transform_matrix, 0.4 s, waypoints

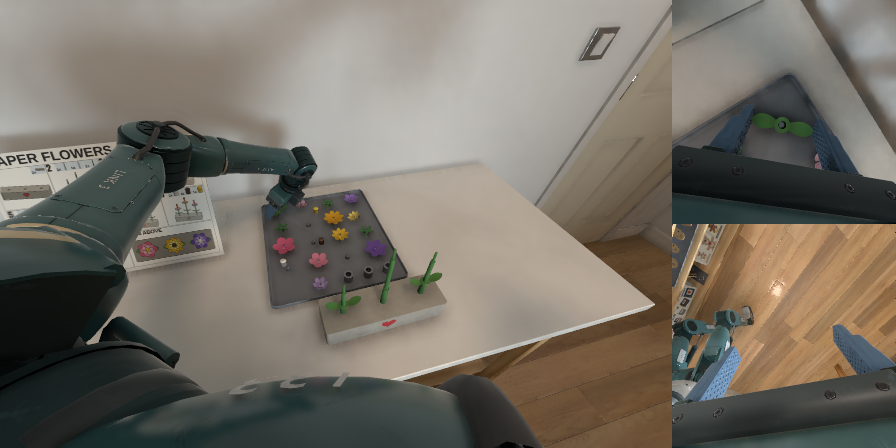R 229 -542 1149, 0 0 -100, 0 -100 0, 110. L 561 450 852, 4 50 -86, 100 -7 0, 69. Base. Head 26 44. Camera 103 36 1357, 65 31 -70, 44 -90 0
right matrix: 1.000 0.000 0.000 0.229 0.000 -1.000 0.000 -0.542 0.000 0.000 -1.000 1.149; gripper: 0.110
left matrix: 0.056 0.998 0.036 0.561 0.863 -0.066 0.501 0.450 0.502 0.003 -0.865 0.852; gripper: 0.069
base: 0.000 0.000 0.000
head: 0.453 0.770

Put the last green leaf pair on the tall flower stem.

left matrix: 0.055 0.998 0.036 0.560 0.864 -0.066 0.500 0.449 0.501 0.004 -0.865 0.881; gripper: 0.065
head: 0.451 0.769
